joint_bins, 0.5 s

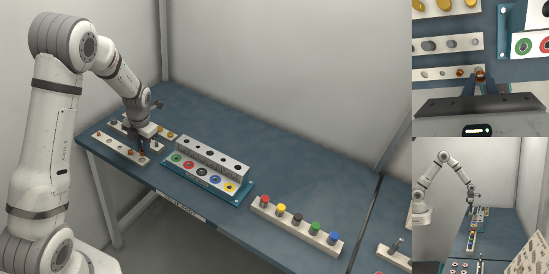R joints -10 30 114 0 35 18, 535 81 67, 1 0 -100, -15 -99 0, 23. Torso joints 523. Base. Camera -104 -415 850, 68 28 -67, 42 -90 5

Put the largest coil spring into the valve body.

167 121 104 128 159 89 0 128 128 128 128
